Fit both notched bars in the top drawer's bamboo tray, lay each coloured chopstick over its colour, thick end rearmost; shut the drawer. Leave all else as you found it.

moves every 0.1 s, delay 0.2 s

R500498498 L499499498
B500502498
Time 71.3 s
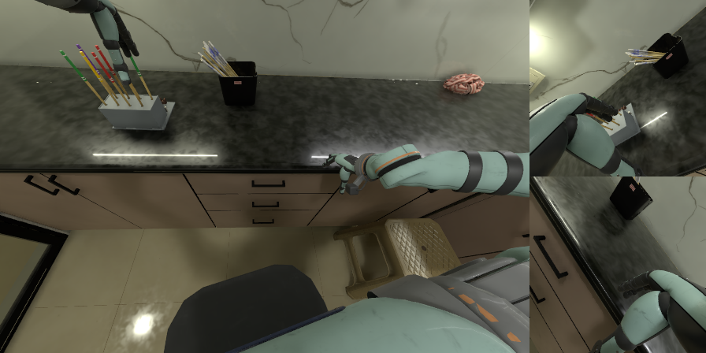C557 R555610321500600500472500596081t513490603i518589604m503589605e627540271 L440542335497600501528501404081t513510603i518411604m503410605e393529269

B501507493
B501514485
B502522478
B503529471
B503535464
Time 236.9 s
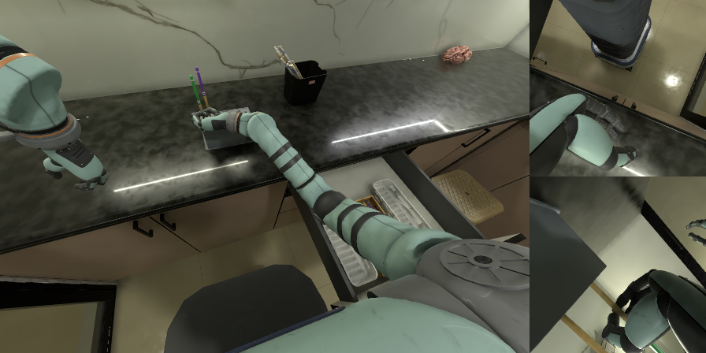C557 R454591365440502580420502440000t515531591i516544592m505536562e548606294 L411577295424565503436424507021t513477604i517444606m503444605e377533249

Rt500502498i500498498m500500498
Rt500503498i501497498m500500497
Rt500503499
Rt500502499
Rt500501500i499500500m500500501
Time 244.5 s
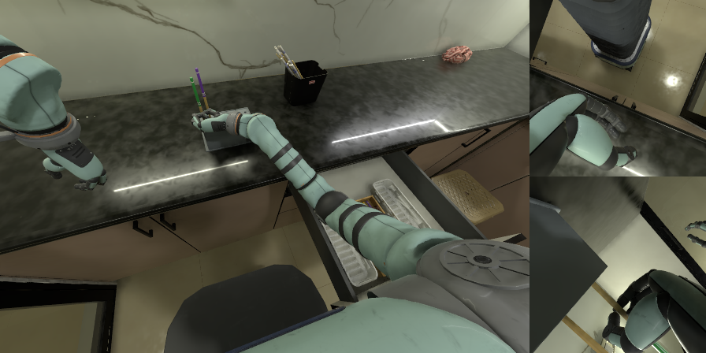C557 R454591363440502580420502440000t515529590i515548591m505536559e550607294 L411577295424565503436424507021t513477604i517444606m503444605e377533249

hold
Rm500500501
Rm500500501
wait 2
R502498497
R503498496
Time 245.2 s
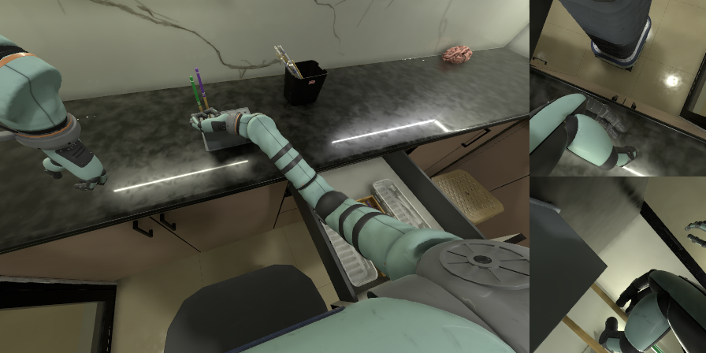C557 R454591363440502580420502440008t514525591i515554592m505537562e550607294 L411577295424565503436424507021t513477604i517444606m503444605e377533249

R503498497
hold
hold
hold
R501498498
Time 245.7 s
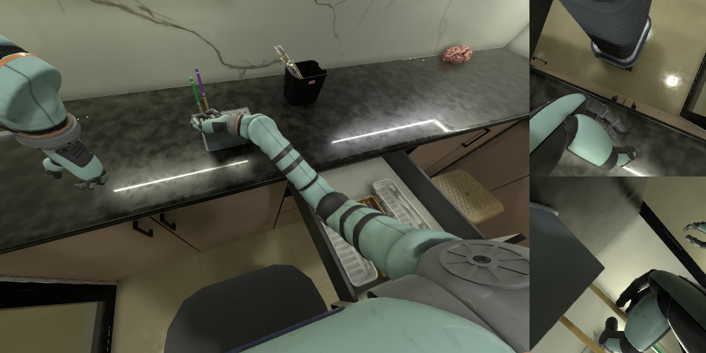C557 R455591362440502580420502440008t514525591i515554592m505537562e550607294 L411577295424565503436424507021t513477604i517444606m503444605e377533249

R501498497
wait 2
R501498499
hold
Rt500503500i500497500
Rt500505500i500495500
hold
Ri501495500
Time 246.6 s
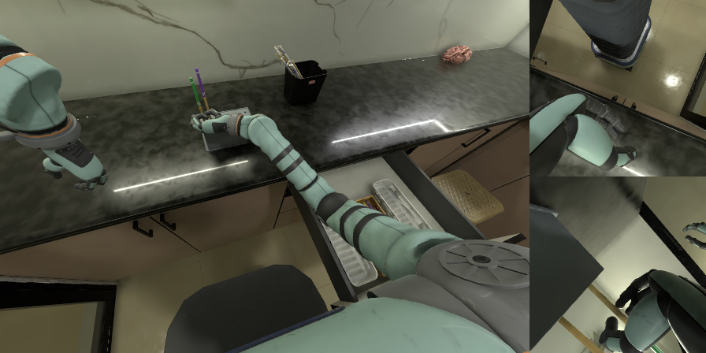C557 R455591362440502580420502440006t515526591i515552592m505537562e551607294 L411577295424565503436424507021t513477604i517444606m503444605e377533249

Rt500502500i501495500
Rt500502500i501495500
Rt500503500i500495500
Rt500501499i500498499
Rt500502498i500498498m500500498
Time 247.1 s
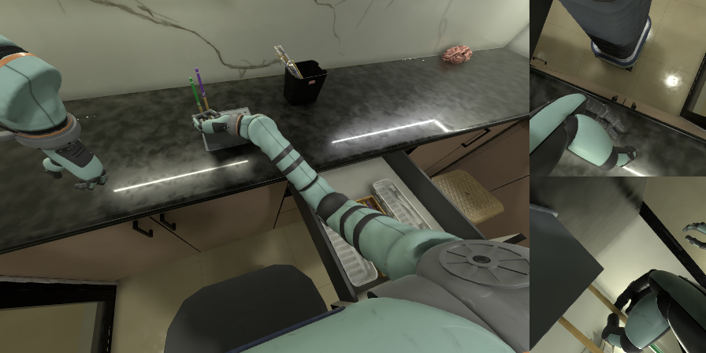C557 R455591362440502580420502440000t515530591i516546592m506537562e551607294 L411577295424565503436424507021t513477604i517444606m503444605e377533249

Ri501498497m500500497
Rt501504498i501496498
Rm500500497
hold
R501497499
R502492499t500503499m500500498
